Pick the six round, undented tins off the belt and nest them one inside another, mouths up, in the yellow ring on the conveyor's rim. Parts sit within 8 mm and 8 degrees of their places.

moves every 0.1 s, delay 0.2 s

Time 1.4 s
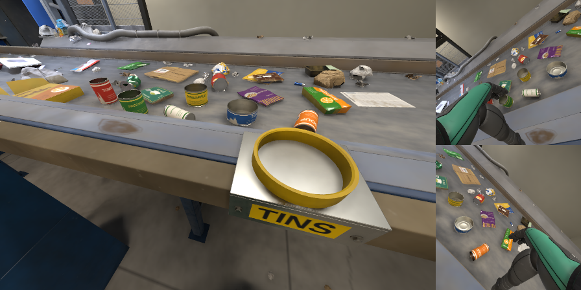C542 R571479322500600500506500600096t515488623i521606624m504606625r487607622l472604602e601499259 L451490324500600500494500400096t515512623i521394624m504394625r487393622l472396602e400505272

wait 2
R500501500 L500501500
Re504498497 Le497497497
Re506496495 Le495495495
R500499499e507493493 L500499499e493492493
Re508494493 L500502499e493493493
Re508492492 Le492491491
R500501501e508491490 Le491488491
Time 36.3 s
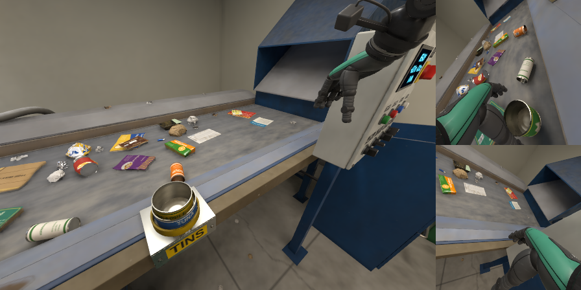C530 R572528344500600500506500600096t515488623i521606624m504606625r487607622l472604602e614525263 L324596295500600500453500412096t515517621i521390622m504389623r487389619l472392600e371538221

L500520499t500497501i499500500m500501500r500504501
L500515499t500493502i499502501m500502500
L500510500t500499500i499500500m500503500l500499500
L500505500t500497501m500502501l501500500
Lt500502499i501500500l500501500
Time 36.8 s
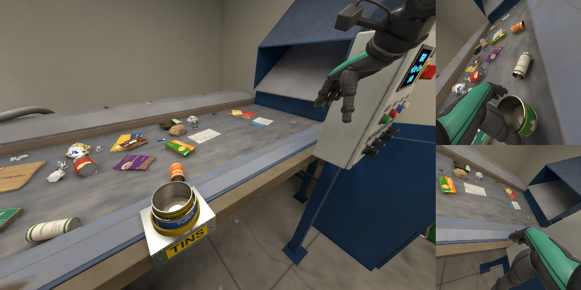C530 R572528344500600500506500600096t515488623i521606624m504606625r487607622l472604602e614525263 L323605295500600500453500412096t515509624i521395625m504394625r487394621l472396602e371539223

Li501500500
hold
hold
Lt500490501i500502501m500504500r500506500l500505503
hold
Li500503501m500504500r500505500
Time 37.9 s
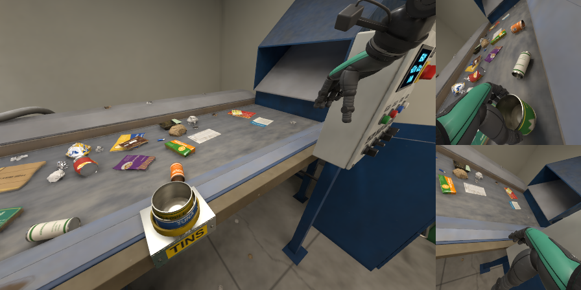C530 R572528344500600500506500600096t515488623i521606624m504606625r487607622l472604602e614525263 L323605295500600500453500412080t515497624i521402625m504402625r487405621l472406607e371539223

Li500506500m500499500r500506500l500504501
Lt500494500i500502500m500501500r500501500l500499500
Lt500485501i500504501m500504500
Lt500478500i500507501m500506500
Lt500478500i499511501m500506500r500503500
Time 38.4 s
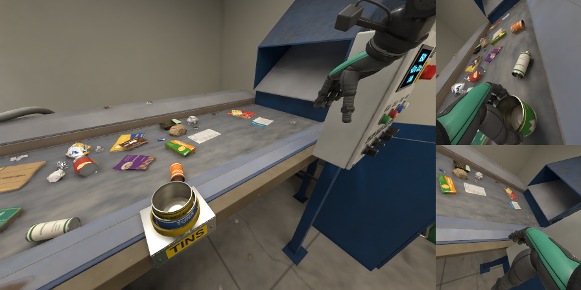C530 R572528344500600500506500600096t515488623i521606624m504606625r487607622l472604602e614525263 L323605295500600500453500412078t516498624i521406625m504404625r487410621l472409608e371540223

Li499512501m500507500l500501500
hold
L500498500r501504500
L501492500t500480499
L502483500
L504472500
L508463500500501500500
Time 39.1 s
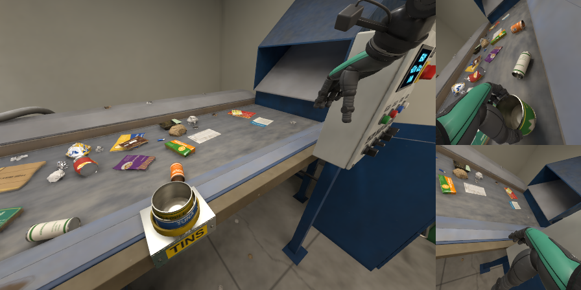C530 R572528344500600500506500600096t515488623i521606624m504606625r487607622l472604602e614525263 L324603295500600500453500412076t516497625i521406625m504405625r487410621l472410608e371539222

L519456502500503500500
L531453505500505499500
L544454508500506499500
L553457509500507499500e504496481
L560462509500507500500e504498482
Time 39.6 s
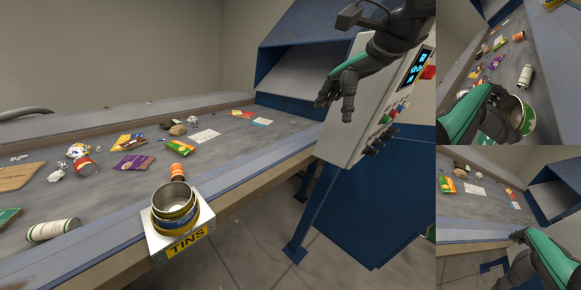C530 R572528344500600500506500600096t515488623i521606624m504606625r487607622l472604602e614525263 L333584296500600501449500414076t516497625i521406625m504405625r487410621l472410608e373535214

L563465508500507500500
L565470507499507499500
L567472507500506498500
L568476508500506499500
L568479510500506499500
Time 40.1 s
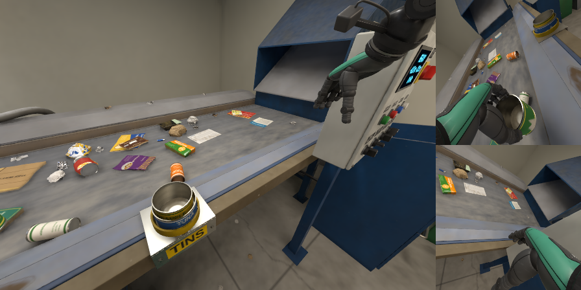C530 R572528345500600500506500600096t515488623i521606624m504606625r487607622l472604602e614525263 L363566300499600500439499420076t516496625i521406625m504405625r487410621l472410608e375534207

L568480511500507499500
L567480511500506498500
L566480510500506499500t499480499
L566481509500506499500
L568482509500506499500
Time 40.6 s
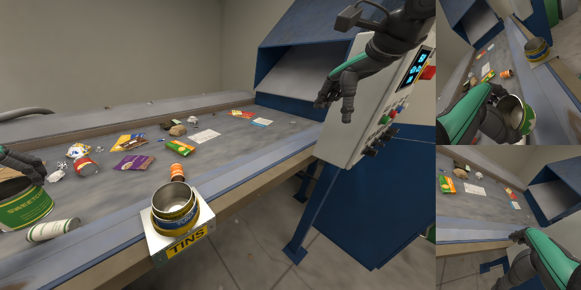C530 R572528345500600500506500600096t515488623i521606624m504606625r487607622l472604602e614525263 L396556305499600500432500427076t516496625i521406625m504405625r487410621l472410608e373533212

L569483509500506499500
L569484510500507499500
L569485510500507499500
L569486510500507499500
L569487509501507499500e514505568
